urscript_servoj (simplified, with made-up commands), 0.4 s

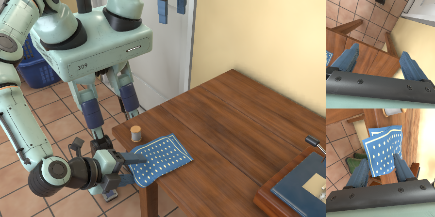R joints 38 73 32 53 6 69 -28, 503 -193 9, 3 85 -53, 1 53 85, 56. L joints -41 -10 -22 138 -29 58 51, 216 166 236, 0 0 -100, -26 97 0, 91. Torso joints 337. Camera 906 -421 591, -60 48 -64, 62 78 0
right: servoj([0.6583, 1.2769, 0.5636, 0.9325, 0.0976, 1.2098, -0.4853])
right: rq_move(103)
left: servoj([-0.7194, -0.1793, -0.3833, 2.4145, -0.5084, 1.0037, 0.8902])
left: rq_move(7)
set_torso([0.337])

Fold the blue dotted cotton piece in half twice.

right: servoj([0.5143, 0.9745, 0.4085, 1.2323, -0.0410, 0.9772, -0.2636])
